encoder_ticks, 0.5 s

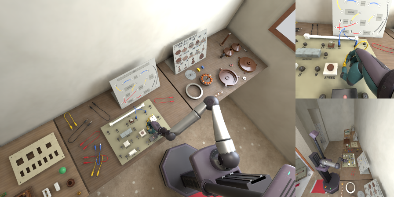R joints 6 85 61 115 28 -62 -31, 426 368 42, 2 51 -86, 100 -4 0, 1, tips 17 35 106, 19 56 109, 7 45 63, -11 43 56, -22 41 51. Torso joints 734. Base. Camera 186 567 1323, 36 -20 -91, -30 -95 9
2120,3017,2740,3352,2368,1343,1692,1,17,35,106,19,56,109,7,45,63,-11,43,56,-22,41,51,734,0,0,2048

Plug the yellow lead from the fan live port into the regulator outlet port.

2118,3020,2738,3350,2365,1342,1694,0,20,54,95,23,37,95,7,45,62,-11,43,56,-22,42,51,734,0,0,2048
